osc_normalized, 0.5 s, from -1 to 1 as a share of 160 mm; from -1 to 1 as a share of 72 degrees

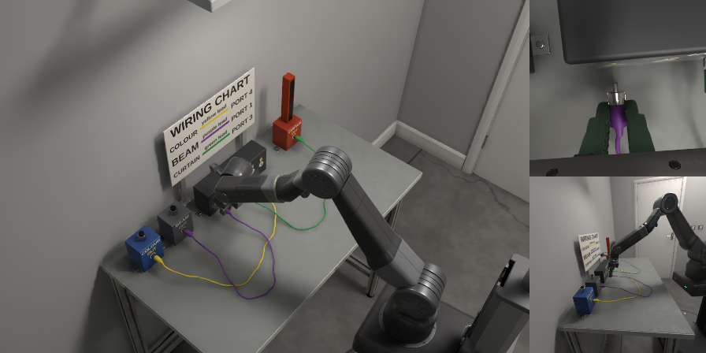R 715 -7 56, 26 -3 -97, -13 -99 0, 15. Camera -45 949 1571, 36 -56 -74, -84 -55 1

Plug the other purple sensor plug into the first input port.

[0.009, -0.009, -0.002, 0.000, 0.000, 0.000, 1.00]
